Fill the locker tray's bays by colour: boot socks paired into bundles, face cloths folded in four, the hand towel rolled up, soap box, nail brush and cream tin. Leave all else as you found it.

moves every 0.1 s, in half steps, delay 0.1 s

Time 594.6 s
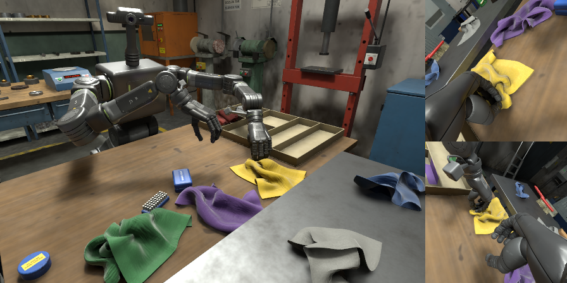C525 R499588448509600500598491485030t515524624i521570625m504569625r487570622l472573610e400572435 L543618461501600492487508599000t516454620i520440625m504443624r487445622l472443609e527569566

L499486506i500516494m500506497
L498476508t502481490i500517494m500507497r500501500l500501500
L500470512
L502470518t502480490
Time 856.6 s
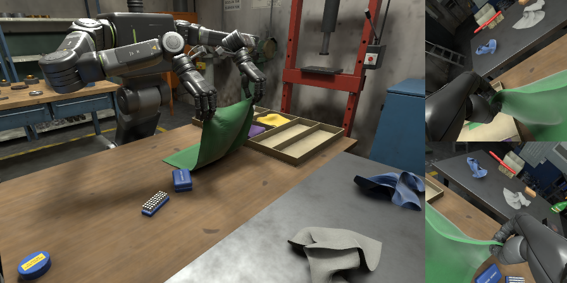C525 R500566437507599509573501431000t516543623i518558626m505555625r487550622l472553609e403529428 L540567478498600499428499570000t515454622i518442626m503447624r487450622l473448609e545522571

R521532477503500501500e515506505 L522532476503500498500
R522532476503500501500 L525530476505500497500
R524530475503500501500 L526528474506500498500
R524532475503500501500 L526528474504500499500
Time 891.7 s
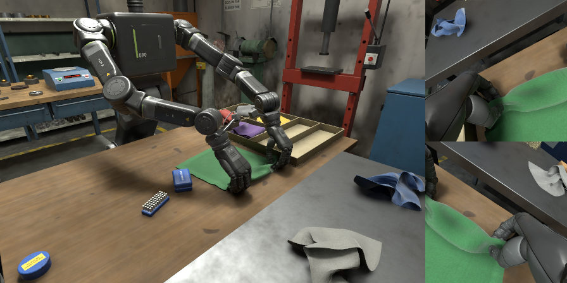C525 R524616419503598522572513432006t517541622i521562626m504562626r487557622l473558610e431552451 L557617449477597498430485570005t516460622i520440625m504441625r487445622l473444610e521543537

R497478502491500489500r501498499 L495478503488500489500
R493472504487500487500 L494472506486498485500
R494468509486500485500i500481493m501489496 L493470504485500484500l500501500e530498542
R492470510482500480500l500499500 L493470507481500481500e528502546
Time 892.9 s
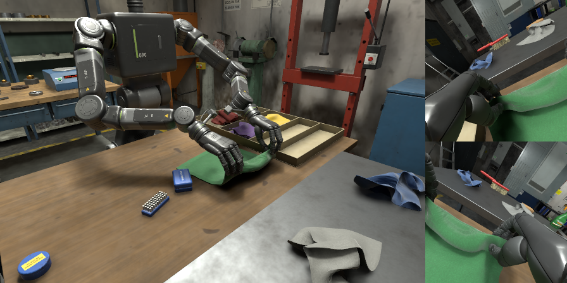C525 R521604422540591486567461437005t518543622i522563626m504563627r487555622l473556610e406566450 L554605452516591461434539564003t517458622i522439626m504441625r487446622l473445610e530555564

R484510515480500480500 L483512518480500480500m501509496e473544527
R485516514481500479500 L481518519480500480500
R484520515482500480500 L480520518481500481500
R486522511486500485500 L484520515486500485500t501478490
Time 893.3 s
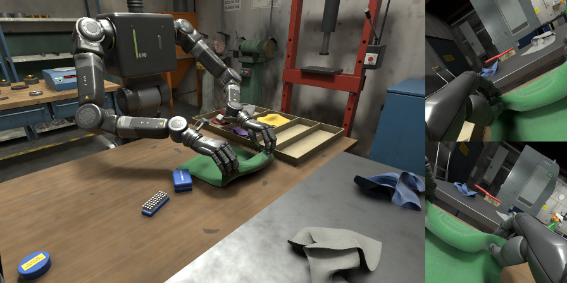C525 R518606425555579473559441445005t518544621i521564627m503563627r487555622l473556610e399575460 L551608455530579447443559556003t518457621i522438626m504440626r487446622l473445610e524564571

R489522512489502490500 L485522514491500489500
R489522512492502491500 L485524514493500493500
R489522512493500493500 L485522514493500493500t501478490i497521492
R491514508 L489512509
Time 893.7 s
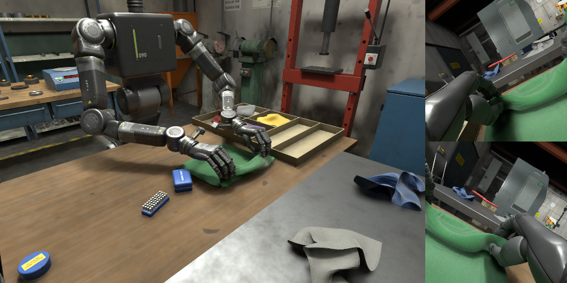C525 R516611427560573467554433449004t518544621i521564627m503563627r487555622l473556610e397582470 L548612458535573441447567552003t518457621i522438627m504440626r487446622l473445610e518571574

hold
Lt502478489l500501500
Li501523492
hold
Lm500510495
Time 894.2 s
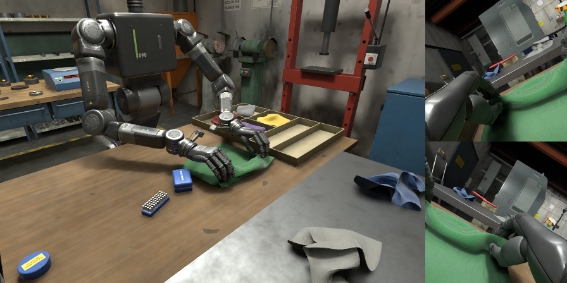C525 R515612428561572467553432450004t518544621i521564627m503563627r487555622l473556610e397583473 L547613458536572440448568551003t517456622i520437627m504440626r487446622l473446610e516572575

Lr501502500
R498496501 Lt501477488i497522491m500511495
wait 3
R495498503 L494498506
R491500508t500518492i499480493m501489495 L491500508t501477489m501510496
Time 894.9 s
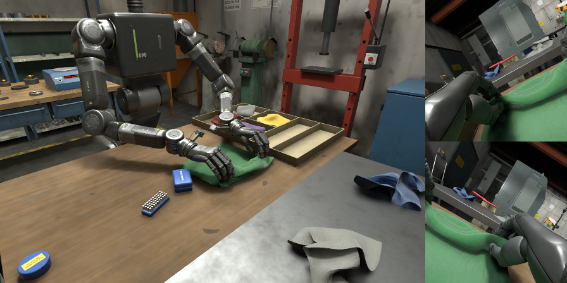C525 R515612428560572466553432450004t518544621i521564627m503563627r487555622l473556610e397583473 L547613458536572441448568551003t518457622i522438627m503441626r488447622l473446610e516572575

R491500508t499512495i499483494m501490496 L490500511t500483493i498518493m501508497r500500499l500499500
R492498505t499510496i499485495m501491496e492500498 L493498507t498498499i499509496m501503498r500495500l499495500
R495496503t498505498i499488496m501493497r500501500l500502500e495498496 L496498505t497510502i499501498m500498499r500493499l498490500
R497496502t497496501i499493498m501496498r500504500l500505500e497500499 L497498502t497509502i500503498m500500499r500494500l500495500
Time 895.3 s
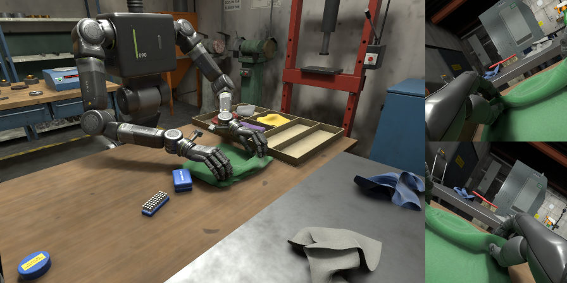C525 R514612429560572466553432450005t518543622i522564627m503563627r487555622l473556610e395584474 L546614460536572441448568551004t517458622i521438627m504441626r488446622l473445610e516573577

R496496505t497487502i499501498m500502498r500508499l500507500e496500501 L495496503t497513502i500496500m500494500r500492500l501492500
R494494506t497490502i500498499m500499498r500507500l500506500 L493496504t498508501i500497500m500497500r500496500l501496500
R491490508500500500500t497487501i500505499m500505498r500509500l500507500 L491492508501500502500t500508500i500494500m500494500r500493500l500493500
R488488510501500502500t498492501i500503500m500503500r500504500 L488490510504500502500t501500500i500499500m500499500r500498500l500498500
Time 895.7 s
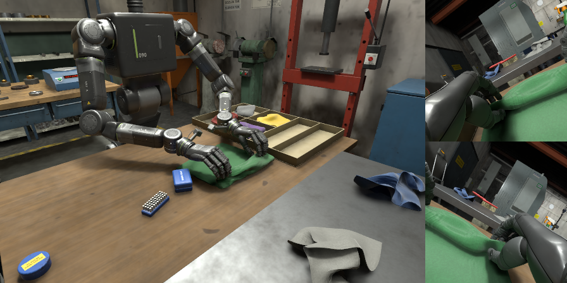C525 R513612430561572466553432450016t516532624i521563625m504563625r487562621l473563610e394584473 L545614460536572441448568551020t514471625i521437625m504437625r488437622l473435610e516573577

R485488514502500503500t499492500i500505500m500505500r500505500l500507500 L485488514504500502500t501503500i500495500m500495500r500495500l500495500
R485488514505500504500t500498500 L484488515502500503500t500501500i500498500m500498500l500497500
R487488513t501499500i500504500m500504500r500504500l500505500 L487488513502500503500t500504500i500495500m500495500r500495500l500495500
R488484510505500504500t501499500r500503500l500503500 L489486509505500504500t500501500i500498500m500499500r500498500l500498500
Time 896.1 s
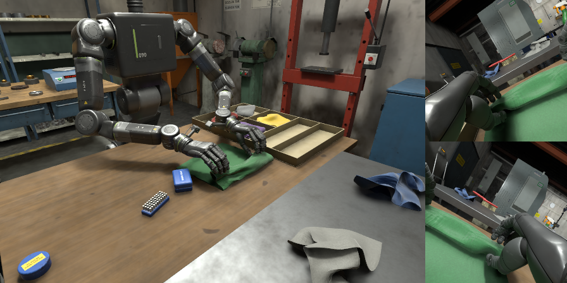C525 R510610432559574468555434449029t514523624i521568625m504568625r487568622l473570610e391583472 L542612463535574442447566553027t515474625i521433625m504432625r488432622l472430610e517572580

R493482504509500511500t500498500i500504500m500504500r500504500l500504500 L494482506511500510500t500504500i500496500m500496500r500496500l500496500e524480501
R500478500515500516500t500498500 L498476501514500515500t500502500i500498500m500498500r500499500l500498500
R503476498518500520500t500497500i500504500m500504500r500504500l500504500 L504476495516500518500t500505500i500496500m500495500r500496500l500496500
R505476497519500519500t500497500 L506478494518500520500t500502500i500499500m500498500r500499500l500499500
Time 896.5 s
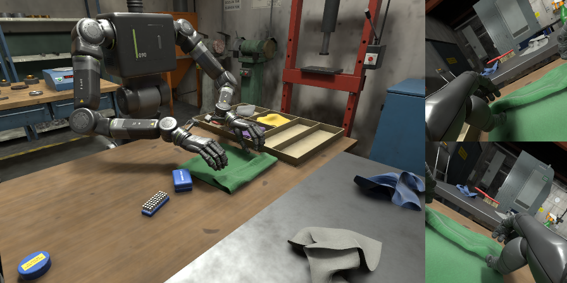C525 R509607433554580473559441444035t515522624i521572625m504572625r487572622l473574610e390580465 L541609464530580447443559557034t515477625i521429625m504429625r488428622l472426610e521569581

R506476494519500519500t500496500i500504500m500504500r500504500l500504500 L506474494520500520500t500505500i500495500m500496500r500495500l500495500
R506476494519500519500i500502500m500502500r500502500l500502500 L506472494520500520500t500502500i500498500m500499500r500498500l500498500
R506478494518500520500t500496500i500503500m500503500r500504500l500504500 L506476494519500519500t500505500i500495500m500495500r500495500l500495499
R508480495518498520500r500502500l500502500 L506482494519500519500t500502500i500499500m500498500r500498500l500499499
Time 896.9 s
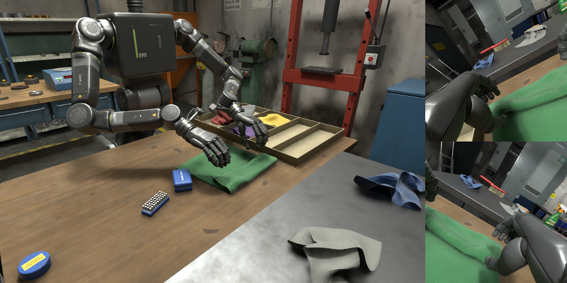C525 R510603432542589484565458437042t515518624i521576625m504576625r487576622l473578610e394573456 L542605463518589459435542563042t515481625i521425625m504425625r488425622l472422610e527562577

R509486492519498519500t500497500i500503500m500503500r500503500l500503500 L509486492519500519500t500504500i500496500m500496500r500496500l500496500
R510490489520500520500t500498500 L511490491519500521500t501502500i500498500m500499500r500498500l500498500e521460467
R511498488520500520500t500498500i500502500m500502500r500502500l500502500 L512496490519500521500t501503500i500497500m500497500r500497500l500497500
R513498487519500521500t500497500i500502500m500502500r500502500l500502500 L514496489520500520500
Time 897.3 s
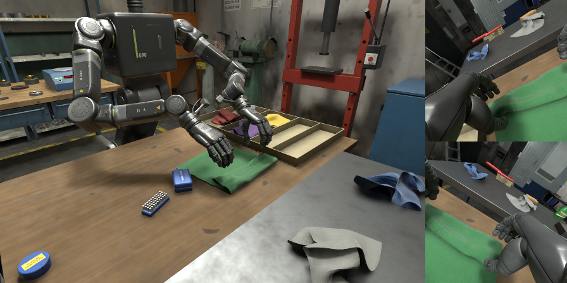C525 R511601431529596497571477433048t515515624i521579625m504579625r487579622l473582610e401567450 L543603462504596472430523568048t515485625i521422625m504422625r488421622l472419609e532555571

R511500488519500521500i500502500r500502500 L513498487520500520500t500502500i500498500m500497500r500498500l500498500
R512498490520500520500t500498500i500502500m500502500r500502500l500502500e547468484 L513498487520500520500t500502500i500498500r500498500
R512500490520500520500t500498500i500502500 L511502488520500520500t500502500i500498500r500498500l500498500
R510502489520500520500 L512504490520500520500
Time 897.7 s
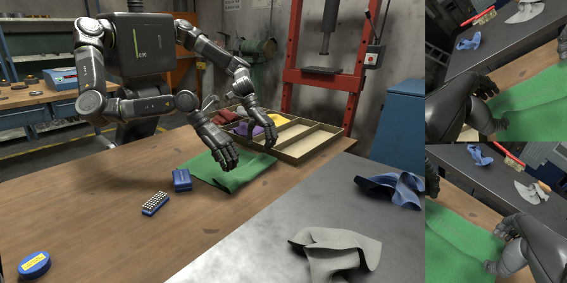C525 R514602429514598511573498431053t515513624i521581625m504581625r487581622l472584610e410561447 L545603460490598486429503570053t515487625i521419625m504419625r487419622l472417609e533549563

R509504492520500520500 L510504489519500521500
R507508493519500521500 L509506492519500521500
R507510493518500520500 L507510493519500519500
R506510494516500518500 L508510495518500517500
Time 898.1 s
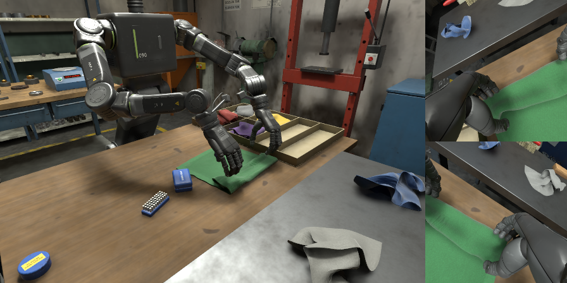C525 R515603427499597526571519433056t514511624i521582625m504582625r487582622l472585610e420555446 L547605458474597500430481569055t515488625i521418625m504418625r487417622l472415609e532545553

R503506498512500511500 L503506498512500511500
L500500500
hold
hold
